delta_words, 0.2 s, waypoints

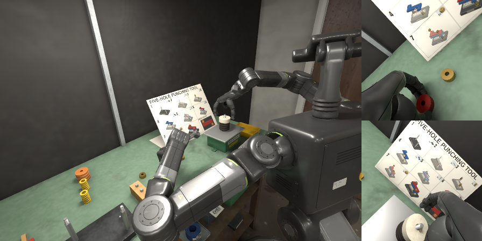R 198 378 846, 0 100 0, -76 0 64, 78, tips 15 0 124, 24 93 125, 7 93 125, -10 40 66, -21 39 60. L -80 536 666, 0 100 1, 58 1 -82, 29, tips 15 -26 124, 24 -70 125, 6 -69 125, -10 -43 56, -22 -42 51. Base. Camera 553, -3 42 91, 100 7 0

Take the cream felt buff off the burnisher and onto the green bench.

R down 16 away 1 tipaway 0t500500500i500500500m500500500l500500500 L down 1 tipaway 0 close 15t502476492i498512497m500511497r499500501l500500500 B500500500
